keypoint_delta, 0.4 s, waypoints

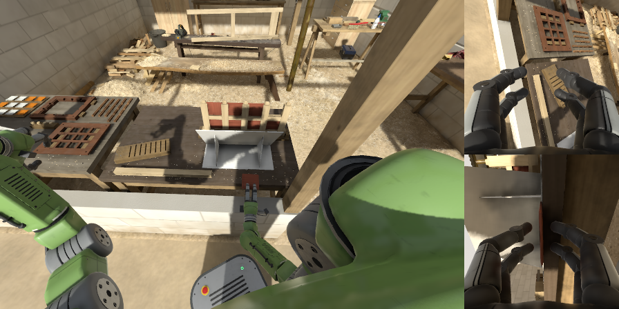R 100 804 408, 7 0 100, 0 100 0, 26, tips 18 -21 147, 18 21 146, -18 21 146, -18 -21 146. L -604 385 317, -48 71 52, 27 -44 86, 42, tips 18 29 146, 18 -30 147, -18 -29 147, -18 29 147. Base. Head -26 52. Camera 1546, 0 78 62, 100 0 0

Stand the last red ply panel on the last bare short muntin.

R500500500500511500500490500t500505500i500495500m500495500r500504500 L499500500502498503500503496t500500500i500500500m500499500r500500500 B500500500
